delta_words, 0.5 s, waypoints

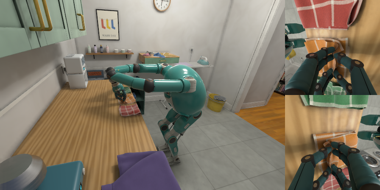R -168 521 1035, 36 93 3, 89 -35 30, 0, tips 0 -10 146, 12 4 147, -12 6 147. L -148 519 957, 32 94 14, -92 34 -18, 0, tips 0 10 146, 12 -2 146, -12 -2 147. Base. Camera 1433, 1 44 90, 100 -3 0

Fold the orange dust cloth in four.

R left 9 down 2 tipaway 0 open 24t500488499i500518500m500515499 L left 7 down 4 near 3 tipright 1 open 25t500513500i500480500m500481500 B501500500
